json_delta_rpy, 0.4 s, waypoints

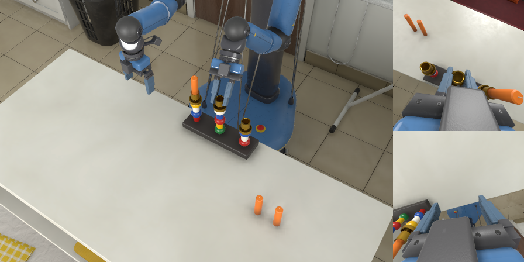R 638 2 151, 0 0 -100, 0 -100 0, 94. L 552 279 181, 66 25 -71, 36 -93 0, 29. Camera 1276 889 1217, -44 -44 -78, -67 74 -4

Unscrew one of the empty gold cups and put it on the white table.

{"right": {"position": {"x": -0.2, "y": 0.0, "z": 0.2}}, "left": {"position": {"x": -0.5, "y": 0.0, "z": 1.6}, "rotation": {"roll": 0.0, "pitch": 0.0, "yaw": 5.2}, "grip": 0.23}}
